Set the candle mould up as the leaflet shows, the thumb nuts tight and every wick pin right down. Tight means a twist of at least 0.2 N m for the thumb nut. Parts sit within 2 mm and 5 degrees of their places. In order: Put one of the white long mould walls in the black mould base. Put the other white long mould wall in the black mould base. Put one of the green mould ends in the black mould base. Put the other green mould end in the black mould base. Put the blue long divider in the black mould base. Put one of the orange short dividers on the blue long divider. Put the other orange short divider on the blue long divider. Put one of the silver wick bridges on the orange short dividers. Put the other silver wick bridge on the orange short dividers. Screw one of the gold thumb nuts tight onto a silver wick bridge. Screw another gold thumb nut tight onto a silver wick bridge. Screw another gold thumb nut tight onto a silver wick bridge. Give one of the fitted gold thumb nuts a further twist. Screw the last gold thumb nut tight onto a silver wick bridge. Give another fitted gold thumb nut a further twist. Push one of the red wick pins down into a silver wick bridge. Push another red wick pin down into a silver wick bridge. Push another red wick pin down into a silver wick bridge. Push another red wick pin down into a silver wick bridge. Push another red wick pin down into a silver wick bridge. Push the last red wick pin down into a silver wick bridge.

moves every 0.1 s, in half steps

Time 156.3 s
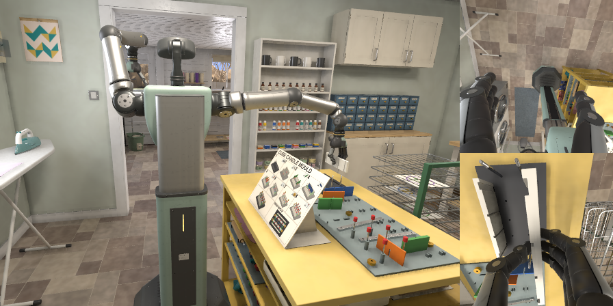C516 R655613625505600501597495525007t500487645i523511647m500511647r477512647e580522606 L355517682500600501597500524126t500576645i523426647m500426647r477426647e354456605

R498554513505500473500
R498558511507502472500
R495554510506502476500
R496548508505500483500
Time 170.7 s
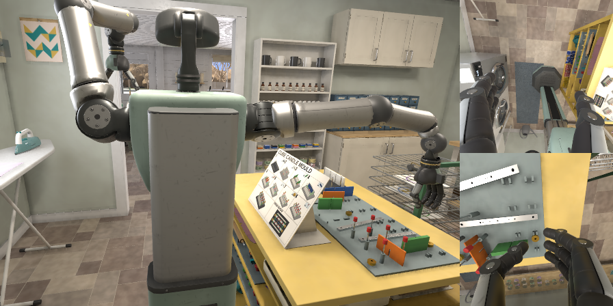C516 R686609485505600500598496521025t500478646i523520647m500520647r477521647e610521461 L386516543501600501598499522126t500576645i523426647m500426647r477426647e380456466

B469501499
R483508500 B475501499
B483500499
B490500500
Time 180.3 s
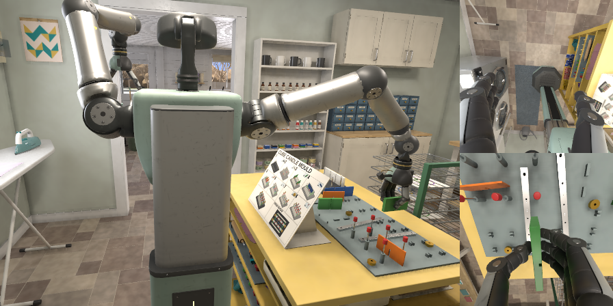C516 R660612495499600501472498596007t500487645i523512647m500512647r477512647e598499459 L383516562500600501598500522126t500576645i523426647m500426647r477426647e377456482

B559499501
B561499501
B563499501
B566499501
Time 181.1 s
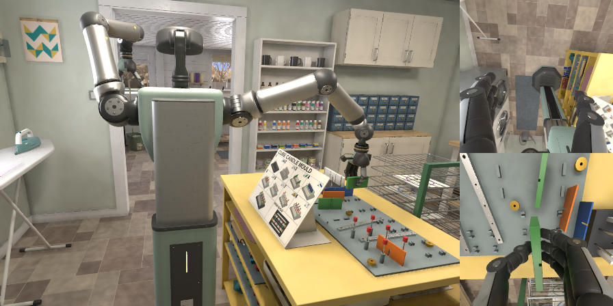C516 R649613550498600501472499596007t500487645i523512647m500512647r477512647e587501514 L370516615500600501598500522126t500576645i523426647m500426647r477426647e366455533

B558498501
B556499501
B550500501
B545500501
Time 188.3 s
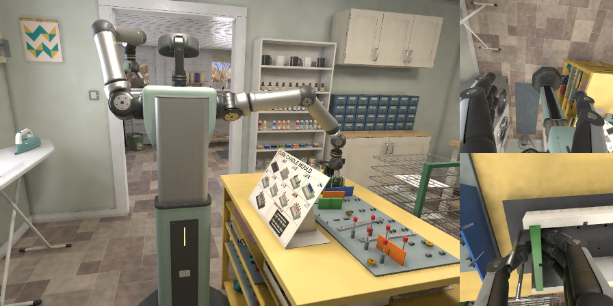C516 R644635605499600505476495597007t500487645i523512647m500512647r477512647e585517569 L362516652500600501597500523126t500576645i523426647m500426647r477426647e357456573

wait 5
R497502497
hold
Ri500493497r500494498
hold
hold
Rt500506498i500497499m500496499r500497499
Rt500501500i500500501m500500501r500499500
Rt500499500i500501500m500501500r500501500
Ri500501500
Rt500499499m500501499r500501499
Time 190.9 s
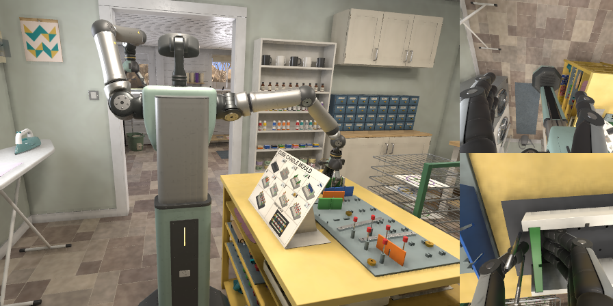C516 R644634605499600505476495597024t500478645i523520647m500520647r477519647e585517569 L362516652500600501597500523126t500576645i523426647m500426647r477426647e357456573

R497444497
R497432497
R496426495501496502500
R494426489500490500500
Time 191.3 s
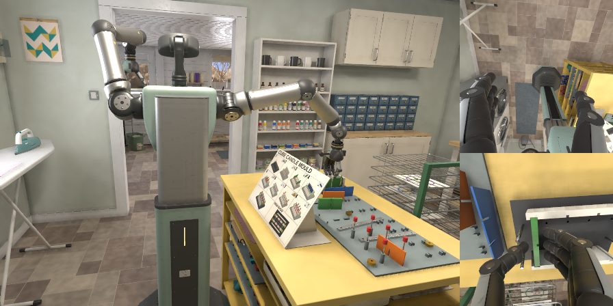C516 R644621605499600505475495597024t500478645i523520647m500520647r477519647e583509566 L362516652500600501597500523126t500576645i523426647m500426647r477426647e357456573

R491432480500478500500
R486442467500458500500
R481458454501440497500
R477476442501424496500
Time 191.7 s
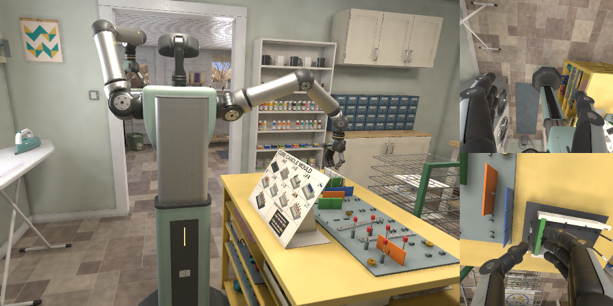C516 R641608599499600505448495586024t500478645i523520647m500520647r477519647e578498561 L362516652500600501597500523126t500576645i523426647m500426647r477426647e357456573

R472488436499414496500
R472496434499412498500
R472498434501412497500
R472500436501412497500
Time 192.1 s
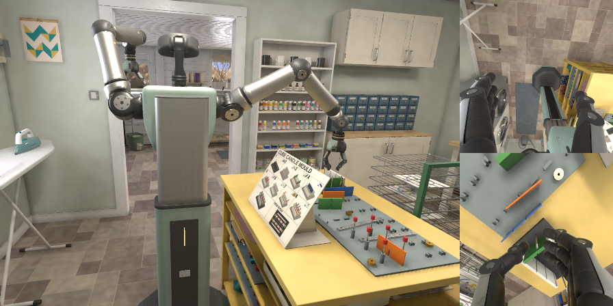C516 R636607585498600504407497536024t500478645i523520647m500520647r477519647e573488558 L362516652500600501597500523126t500576645i523426647m500426647r477426647e357456573

R472500434499412496500
R471500432499410496500
R472498434501410497500
R473498433501410497500
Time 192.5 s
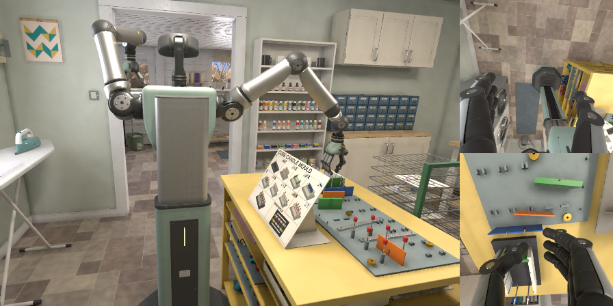C516 R630607572498600503404499471024t500478645i523520647m500520647r477519647e569482559 L362516652500600501597500523126t500576645i523426647m500426647r477426647e357456573

R473500433499410498500
R472500434499410498500
R472500436499412498500
R472500434499410498500
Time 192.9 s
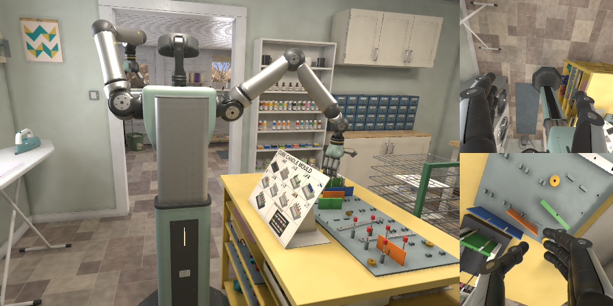C516 R624607558498600502443501418024t500478645i523520647m500520647r477519647e567478562 L362516652500600501597500523126t500576645i523426647m500426647r477426647e357456573

R473508437501416497500
R476520441501422497500e517520513
R482536456499442498500e524532508
R487554471500462500500
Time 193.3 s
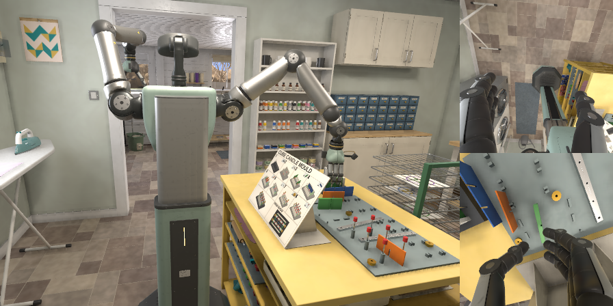C516 R620611546499600502495502400024t500478645i523520647m500520647r477519647e568481563 L362516652500600501597500523126t500576645i523426647m500426647r477426647e357456573

R492558484500478500500
R497548492
R499530496
R497512497
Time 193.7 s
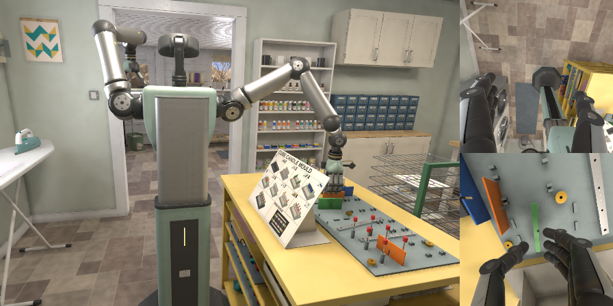C516 R619621545498600502505502400024t500478645i523520647m500520647r477519647e573488563 L362516652500600501597500523126t500576645i523426647m500426647r477426647e357456573

hold
hold
hold
hold
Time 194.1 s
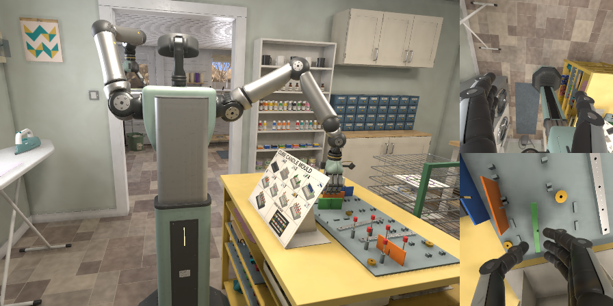C516 R619621544499600502505502400024t500478645i523520647m500520647r477519647e573488563 L362517652500600501597500523126t500576645i523426647m500426647r477426647e357456573

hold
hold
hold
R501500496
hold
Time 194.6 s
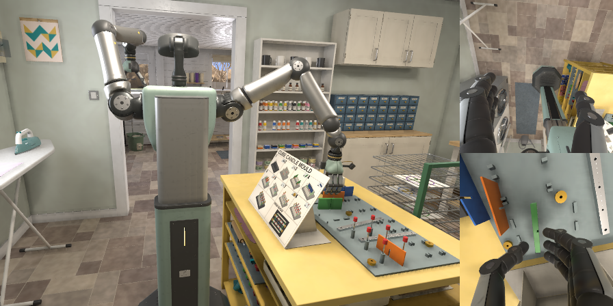C516 R619621544499600502505502400024t500478645i523520647m500520647r477519647e573488563 L362516652500600501597500523126t500576645i523426647m500426647r477426647e357456573

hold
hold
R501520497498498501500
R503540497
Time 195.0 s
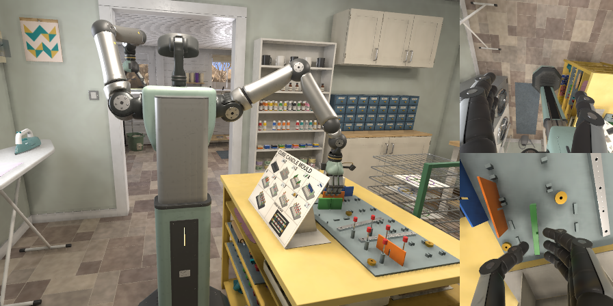C516 R619624544498600501505501400024t500478645i523520647m500520647r477519647e574489563 L362516652500600501597500523126t500576645i523426647m500426647r477426647e357456573

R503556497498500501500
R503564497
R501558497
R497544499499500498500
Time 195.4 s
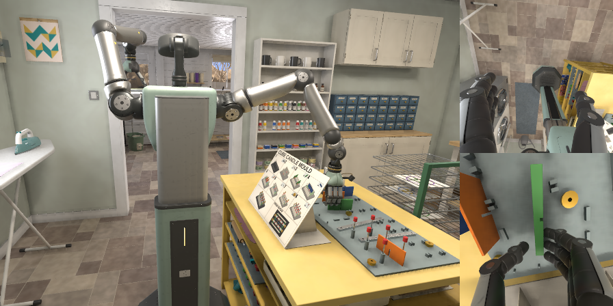C516 R620636544498600500505500400024t500478645i523520647m500520647r477519647e579499563 L362516652500600501597500523126t500576645i523426647m500426647r477426647e357456573

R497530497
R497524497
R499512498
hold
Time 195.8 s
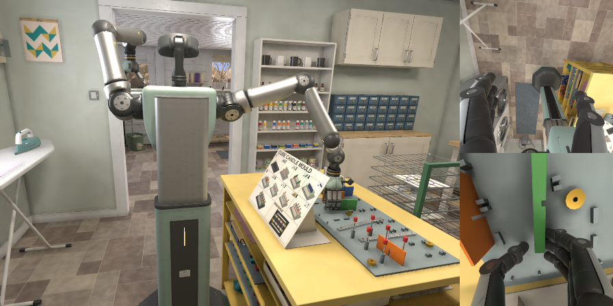C516 R620640544499600500505500400024t500478645i523520647m500520647r477519647e581503564 L362516652500600501597500523126t500576645i523426647m500426647r477426647e357456573

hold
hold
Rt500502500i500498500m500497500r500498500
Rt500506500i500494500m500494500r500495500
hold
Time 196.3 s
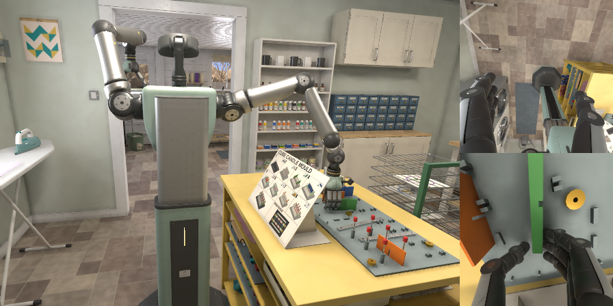C516 R620640544499600500505500400018t500481645i523517647m500516647r477517647e581503564 L362516652500600501597500523126t500576645i523426647m500426647r477426647e357456573

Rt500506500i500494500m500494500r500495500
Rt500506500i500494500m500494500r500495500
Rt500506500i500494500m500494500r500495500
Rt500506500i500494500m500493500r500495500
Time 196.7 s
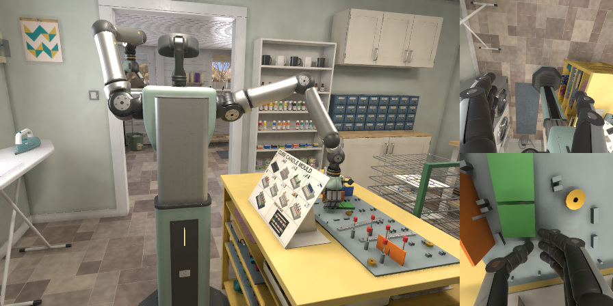C516 R620640544499600500505500400005t500487645i523510647m500510647r477511647e581503564 L362516652500600501597500523126t500576645i523426647m500426647r477426647e357456573

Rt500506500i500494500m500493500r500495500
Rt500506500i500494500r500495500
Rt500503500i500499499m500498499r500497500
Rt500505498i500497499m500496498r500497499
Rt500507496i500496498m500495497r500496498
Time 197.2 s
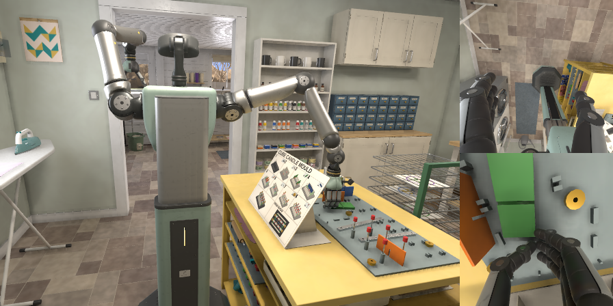C516 R620640544499600500505500400000t500491646i523505647m500506648r477506647e581503564 L362516652500600501597500523126t500576645i523426647m500426647r477426647e357456573

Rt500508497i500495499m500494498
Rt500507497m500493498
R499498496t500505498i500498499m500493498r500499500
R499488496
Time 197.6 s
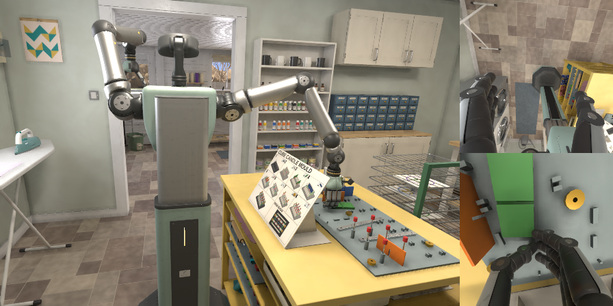C516 R620640544499600500505500400000t500494645i523502646m500507648r477503645e581503564 L362516652500600501597500523126t500576645i523426647m500426647r477426647e357456573

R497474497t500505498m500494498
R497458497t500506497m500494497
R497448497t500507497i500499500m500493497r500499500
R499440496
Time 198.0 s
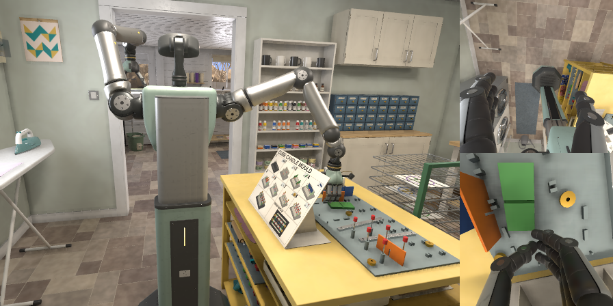C516 R620632544499600500505500400000t500494645i523501645m500507648r477503645e578496564 L362516652500600501597500523126t500576645i523426647m500426647r477426647e357456573

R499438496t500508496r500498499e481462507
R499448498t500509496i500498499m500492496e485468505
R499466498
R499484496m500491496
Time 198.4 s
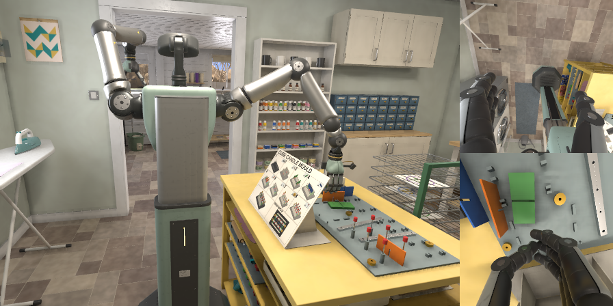C516 R620621544499600500505500400000t500495644i523499644m500508648r477502645e574488564 L362516652500600501597500523126t500576645i523426647m500426647r477426647e357455573

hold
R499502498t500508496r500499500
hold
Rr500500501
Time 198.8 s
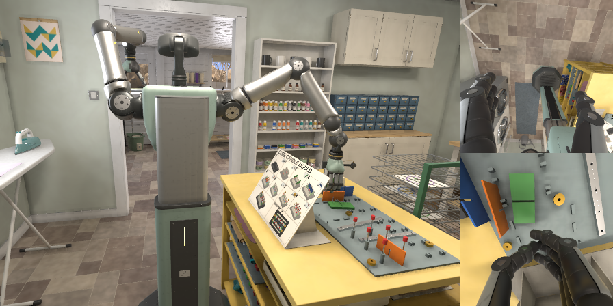C516 R620620544499600500505500400000t500495644i523499644m500508648r477501645e573488564 L362516652500600501597500523126t500576645i523426647m500426647r477426647e357455573

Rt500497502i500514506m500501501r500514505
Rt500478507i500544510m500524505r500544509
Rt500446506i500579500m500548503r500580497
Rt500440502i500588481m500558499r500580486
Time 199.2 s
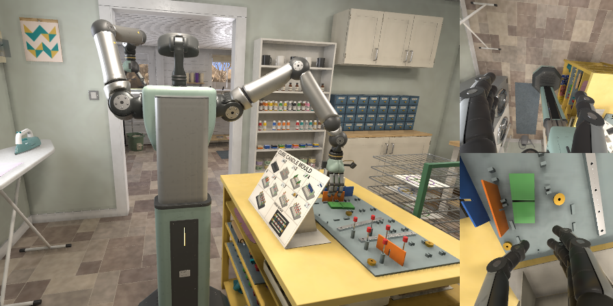C516 R620620544499600500505500400051t500468652i523552654m500537653r477555653e573488564 L362516652500600501597500523126t500576645i523426647m500426647r477426647e357455573

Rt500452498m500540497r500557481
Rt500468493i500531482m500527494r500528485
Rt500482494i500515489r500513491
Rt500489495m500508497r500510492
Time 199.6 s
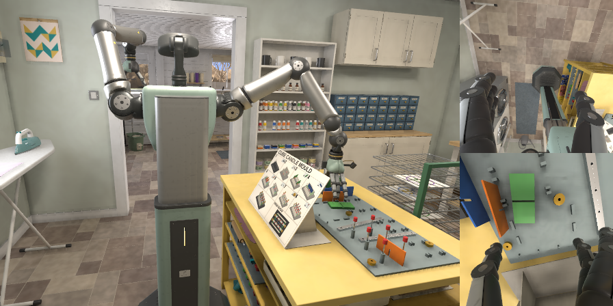C516 R620620544499600500505500400125t500429647i523601631m500572648r477596634e573488564 L362516652500600501597500523126t500576645i523426647m500426647r477426647e357455573

R499500498500496500500
R506504500496482501500
R515508505492464501500r500502498
R523514511488444502500
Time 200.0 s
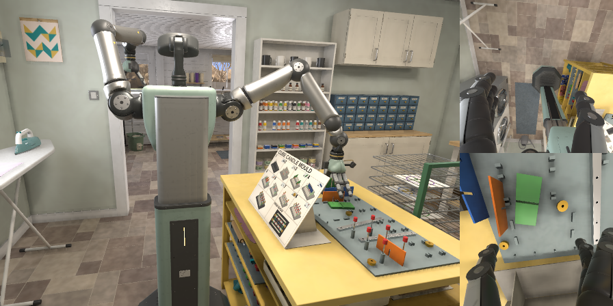C516 R622621545499600496524496403126t500425645i523602630m500574647r477602630e575489568 L362516652500600501597500523126t500576645i523426647m500426647r477426647e357455573

R529518515487428505500t500499500
R532520518484416508500
R534520517483412511500
R534520517484412514500
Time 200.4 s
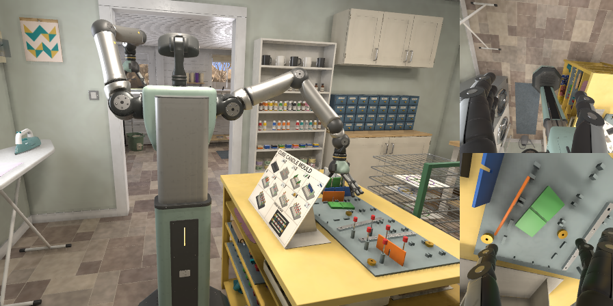C516 R630625549498598483577490437126t500424645i523602630m500574647r477603629e578497583 L362516652500600501597500523126t500576645i523426647m500426647r477426647e357455573

R533520516485414516500
R531518514485422516500
R528516513487432517500
R521512510490448514500
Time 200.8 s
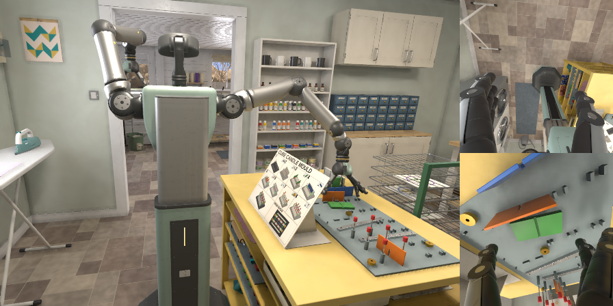C516 R637629553498596472599498488126t500424645i523602630m500574647r477603629e580507592 L362516652500600501597500523126t500576645i523426647m500426647r477426647e357455573

R512508504493468509500
R504504501497484503500
hold
R499500496500500500500
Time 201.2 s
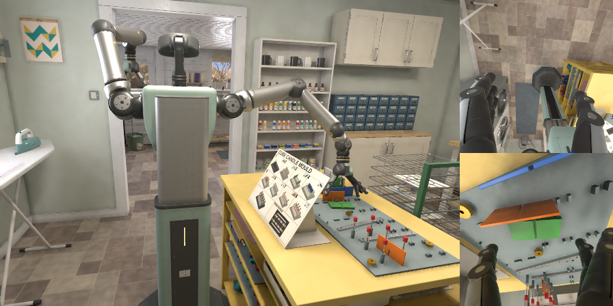C516 R638630554499595470600501499126t500424645i523602630m500574647r477603629e580509594 L362516652500600501597500523126t500576645i523426647m500426647r477426647e357455573

R499500496
hold
hold
R499520498
R499540496
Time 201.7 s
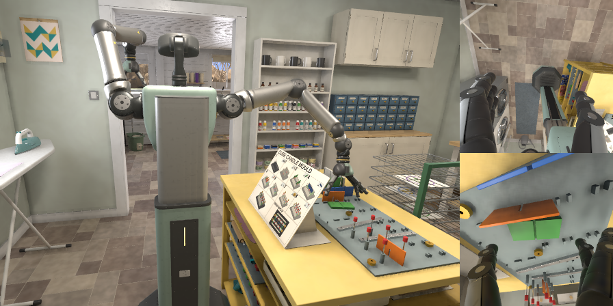C516 R638631554498595469600501498126t500424645i523602630m500574647r477603629e581510594 L362516652500600501597500523126t500576645i523426647m500426647r477426647e357455573

R499550496
R499546496499500498500
R499536496
R497524497
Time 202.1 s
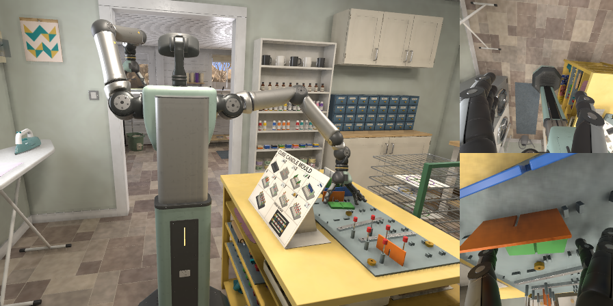C516 R638641553499595469600501498126t500424645i523602630m500574647r477603629e583518593 L362516652500600501597500523126t500576645i523426647m500426647r477426647e357455573

R497510497500500500500
hold
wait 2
Rt500502500m500498500
Rt500506500m500495500
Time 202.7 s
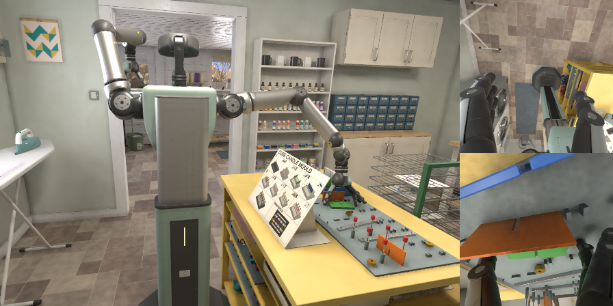C516 R638642553498595469600501498126t500426645i523602630m500571647r477603629e583519593 L362516652500600501597500523126t500576645i523426647m500426647r477426647e357455573

Rt500509500m500492500
Rt500510500m500490500
Rt500511500m500489500
R499502496t500509500m500488500
Rt500503500m500499500
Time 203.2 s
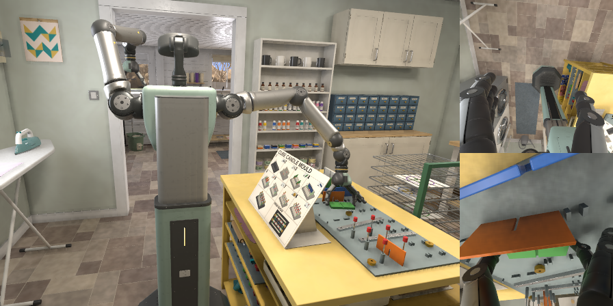C516 R638642553499595469600501498108t500436645i523602630m500562646r477603629e583519593 L362516652500600501597500523126t500576645i523426647m500426647r477426647e357455573

Rt500502502i500499501m500491502r500498502
Rt500509503i500496504m500480503r500494505
Rt500515504i500493506m500473503
Ri500492506m500474502r500494505
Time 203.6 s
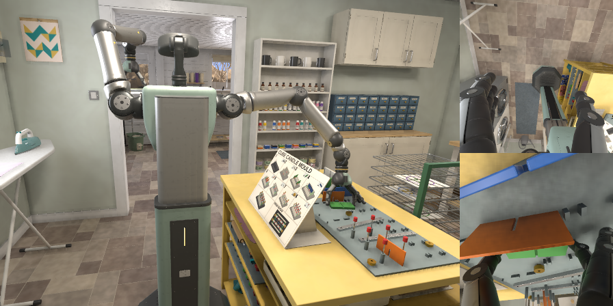C516 R638642553499595469600500498106t500436646i523598634m500560647r477598633e583519593 L362516652500600501597500523126t500576645i523426647m500426647r477426647e357455573

Rt500519501i500493505m500472500r500494505
Ri500494505r500494505
Rt500518501i500493504r500493505
R497502497i500493504m500471500
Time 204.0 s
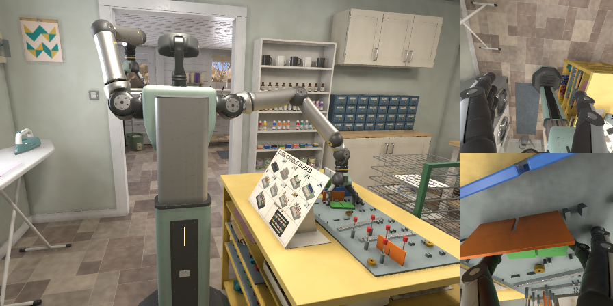C516 R638642553499595469600500498105t500437646i523589640m500560647r477591639e583519593 L362516652500600501597500523126t500576645i523426647m500426647r477426647e357455573

R497492497
R497478497i500493504r500497502
R499462496i500493504r500496502
R499450496
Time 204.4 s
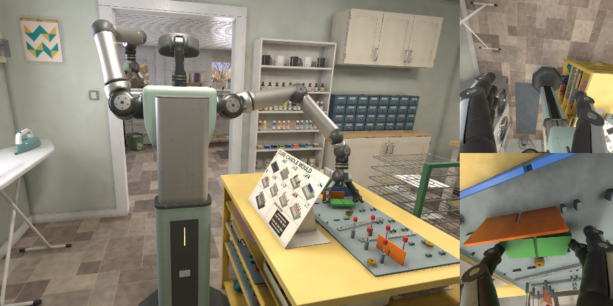C516 R638637554499595469600501498105t500437646i523581644m500560647r477586642e582515594 L362516652500600501597500523126t500576645i523426647m500426647r477426647e357455573

R499434496e487470517
R499424496r500497502e484470525
R499436496r500496502
R499456496
